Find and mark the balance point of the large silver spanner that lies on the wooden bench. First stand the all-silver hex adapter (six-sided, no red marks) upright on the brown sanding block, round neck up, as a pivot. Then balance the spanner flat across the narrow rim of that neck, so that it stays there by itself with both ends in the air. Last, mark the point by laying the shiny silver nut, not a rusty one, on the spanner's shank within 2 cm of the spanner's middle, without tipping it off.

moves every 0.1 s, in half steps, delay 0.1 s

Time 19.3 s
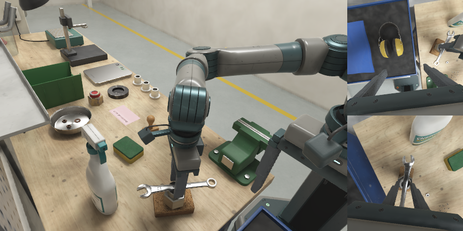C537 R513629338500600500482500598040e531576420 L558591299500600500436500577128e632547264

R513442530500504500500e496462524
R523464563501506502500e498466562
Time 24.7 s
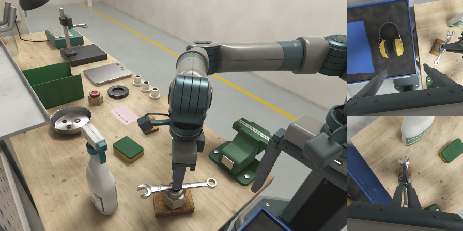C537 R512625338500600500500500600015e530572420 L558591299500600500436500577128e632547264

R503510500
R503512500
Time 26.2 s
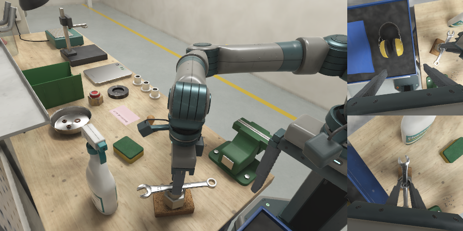C537 R512628338500600500500500600040e531574420 L558591299500600500436500577128e632547264

hold
R503494500e499492496
R503484500
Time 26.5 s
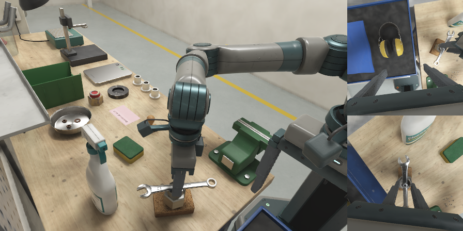C537 R512628338500600500500500600040e531573420 L558591299500600500436500577128e632547264

R506470501
R508446501
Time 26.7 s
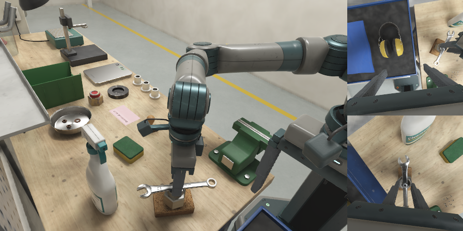C537 R512627338500600500500500600040e530572420 L558591299500600500436500577128e632547264

R515422503
R535406509e497438502
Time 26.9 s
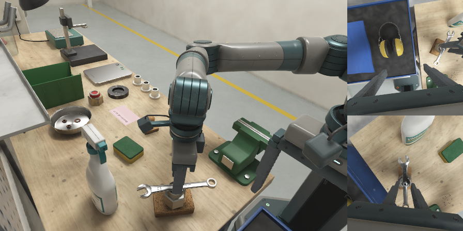C537 R513623338500600500500500600040e530569420 L558591299500600500436500577128e632547264

R555404515e499430511 Le495502504
R565414518e500424520
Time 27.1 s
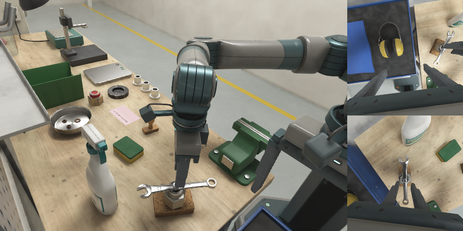C537 R515615339500600500500500600040e530563422 L558591299500600500436500577128e632547264

R566434517500500500500e502440519
R554454514
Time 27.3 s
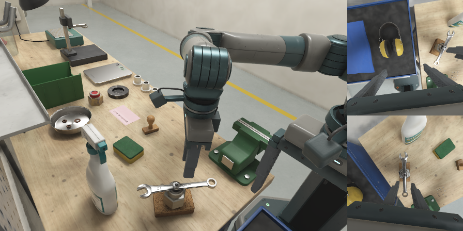C537 R521608341499600500500500600040e530558424 L558591299500600500436500577128e632547264

R541470511
R525482506
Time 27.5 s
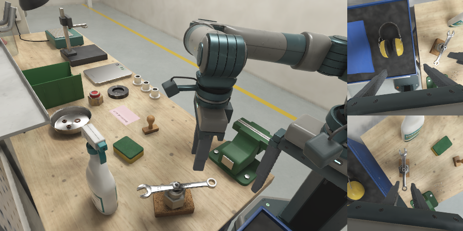C537 R525605342499600500500500600040e530555425 L558591299500600500436500577128e632547264

hold
hold
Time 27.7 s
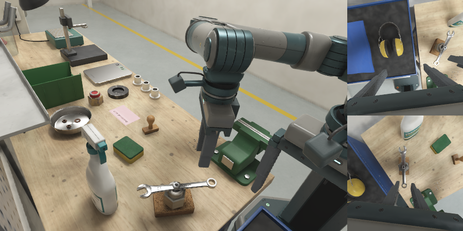C537 R527604342500600500500500600040e530555425 L558591299500600500436500577128e632547264

hold
hold
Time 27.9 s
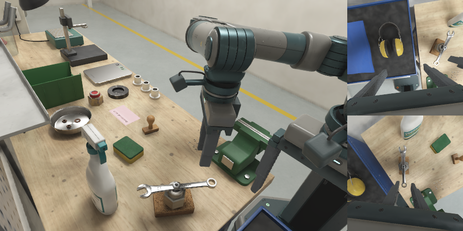C537 R527603342500600500500500600040e530555425 L558591299500600500436500577128e632547264

hold
hold
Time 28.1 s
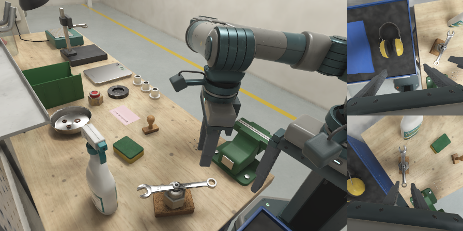C537 R527603342500600500500500600040e530555425 L558591299500600500436500577128e632547264

hold
hold
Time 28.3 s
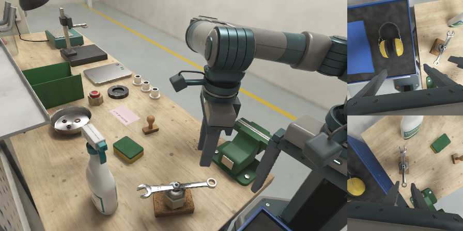C537 R527603342500600500500500600040e530555425 L558591299500600500436500577128e632547264

hold
hold
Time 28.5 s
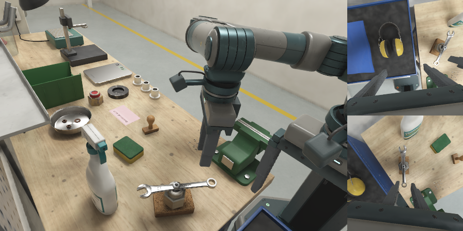C537 R527603342500600500500500600040e530555425 L558591299500600500436500577128e632547264

done
